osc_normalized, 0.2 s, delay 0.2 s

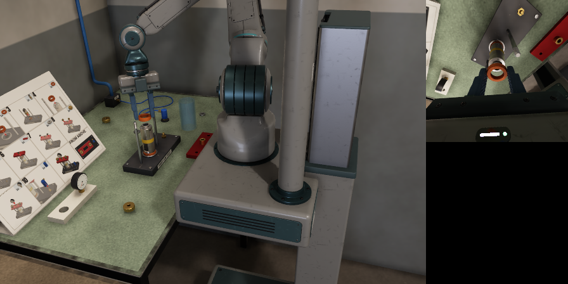R 397 -92 156, -10 15 -98, -79 -61 -1, 37. Base. Camera -162 836 671, 30 -81 -50, -95 -32 -5

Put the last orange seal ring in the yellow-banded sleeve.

[-0.002, 0.003, -0.011, 0.000, 0.000, 0.000, 0.44, 0.000, 0.000, 0.000]
